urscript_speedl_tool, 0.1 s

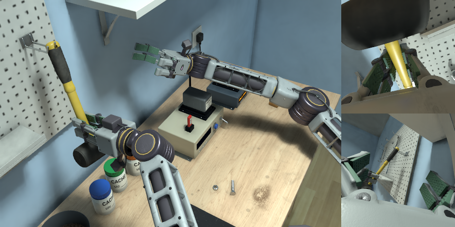R -101 537 876, -70 -48 -53, -61 2 79, 112. L -248 586 649, -80 17 58, -60 -13 -79, 22. Camera 962, -3 65 76, 100 5 0

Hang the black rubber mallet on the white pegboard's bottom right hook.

speedl(in_tool([-0.001, -0.001, 0.002, 0.00, 0.00, 0.00]), a=5) # right
rq_move(0) # right
speedl(in_tool([0.007, -0.043, 0.021, 0.00, -0.04, -0.16]), a=5) # left
rq_move(255) # left
